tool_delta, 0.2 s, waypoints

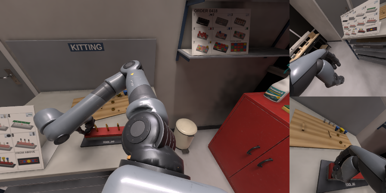R -318 485 354, -1 100 0, 37 0 93, 23, tips 16 26 124, 25 65 124, 6 66 125, -14 43 56. L -456 286 -292, 0 100 0, 87 0 -49, 32, tips 17 -22 124, 26 -71 124, 6 -71 124, -13 -40 67. Base. Head -77 36. Camera 1415, 0 59 80, 100 0 0

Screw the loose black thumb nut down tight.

R499499500500500500504t500498499i500503500m500502499r500500500 L500501500499500501501t500500500i500500500m500499500r500500499 B500500500
